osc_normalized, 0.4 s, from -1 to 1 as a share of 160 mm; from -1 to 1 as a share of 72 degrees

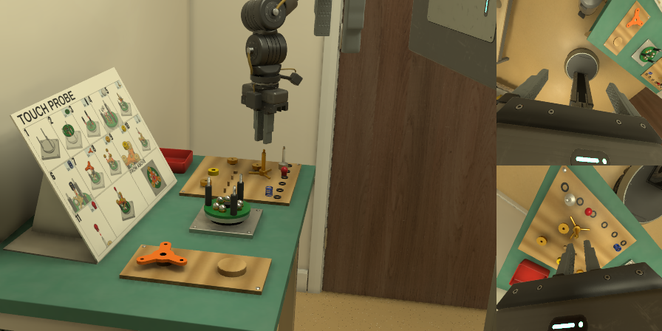R 305 -549 98, 0 1 -100, -53 85 1, 19. L 365 126 453, 0 0 -100, 0 -100 0, 110. Camera 638 967 592, -18 -92 -34, -98 18 3

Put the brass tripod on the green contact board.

[-0.020, -0.034, -0.005, 0.000, 0.000, 0.000, 0.66, 0.000, 0.000, 0.000, 0.000, 0.000, 0.000, -1.00]
